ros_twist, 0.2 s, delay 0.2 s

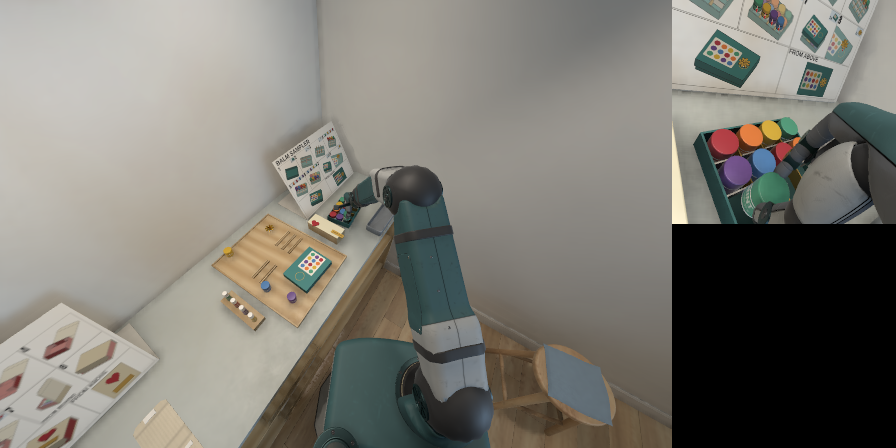R 674 241 83, -2 7 -100, 97 25 0, 16, tips 15 25 125, 15 68 125, 7 45 64. Base. Head 9 51. Camera 15 185 815, 62 10 -78, 16 -99 0

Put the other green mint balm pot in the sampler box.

twist: {linear: {x: -0.002, y: 0.000, z: -0.059}, angular: {x: 0.00, y: 0.00, z: 0.00}}
gripper: {position: 0.000}
thumb: {thumb_x: 0.000, thumb_y: 0.000, thumb_z: 0.000}
index: {index_x: 0.000, index_y: 0.000, index_z: 0.000}
middle: {middle_x: 0.000, middle_y: 0.000, middle_z: 0.000}
cmd_vel: {linear: {x: 0.000, y: 0.000}, angular: {z: 0.00}}
head: {pan: 0.00, tilt: 0.00}
